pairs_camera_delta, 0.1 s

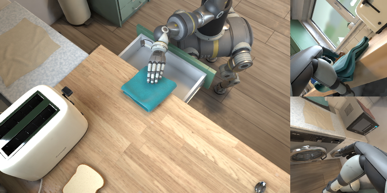R -137 -586 932, 3 43 90, -100 10 -1, 81, tips 13 -10 103, 18 89 104, 3 89 105, -11 90 102, -24 88 86. L 25 -70 899, -10 96 24, 15 -23 96, 81, tips 12 9 104, 18 -87 105, 3 -87 106, -11 -88 103, -23 -85 87. Camera 1696, -4 -43 -90

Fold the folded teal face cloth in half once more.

R: position x=+0 y=+0 z=+0 rotation rx=+0.0 ry=-0.1 rz=+0.0 | L: position x=+0 y=-4 z=+3 rotation rx=-0.9 ry=+3.5 rz=+5.0 thumb thumb_x=+0 thumb_y=+0 thumb_z=+0 index index_x=+0 index_y=+0 index_z=+0 middle middle_x=+0 middle_y=+0 middle_z=+0 ring ring_x=+0 ring_y=+0 ring_z=+0 little little_x=+0 little_y=-2 little_z=+0
